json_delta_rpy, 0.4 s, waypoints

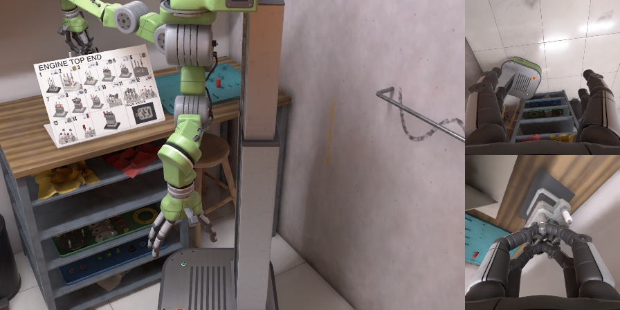R 539 -531 1026, -10 -21 -97, 92 -40 0, 6, tips 17 -11 146, 18 11 145, -18 3 145, -18 -6 145. L 96 469 924, 0 0 -100, 93 37 0, 126, tips 18 74 147, 18 -74 147, -18 -74 147, -18 74 147. Base. Camera 22 1412 1782, -4 -84 -54, -100 3 2

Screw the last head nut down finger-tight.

{"right": {"position": {"x": -3.7, "y": 1.0, "z": -1.3}, "rotation": {"roll": 1.8, "pitch": -0.8, "yaw": -14.2}, "grip": 0.00, "thumb": {"thumb_x": 0.9, "thumb_y": 27.5, "thumb_z": -16.4}, "index": {"index_x": 0.0, "index_y": -37.8, "index_z": -25.1}, "middle": {"middle_x": 0.0, "middle_y": -36.9, "middle_z": -27.4}, "ring": {"ring_x": 0.0, "ring_y": 37.0, "ring_z": -27.4}}, "left": {"position": {"x": 0.0, "y": -0.1, "z": 0.1}}}
